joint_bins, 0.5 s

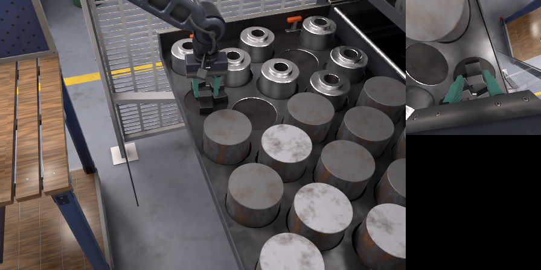R joints -86 38 2 92 -2 50 100, 171 701 70, 0 0 -100, -19 -98 0, 46. Camera 940 455 801, -63 19 -75, 29 96 0

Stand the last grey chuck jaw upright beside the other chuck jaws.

128 115 129 119 129 150 127 245
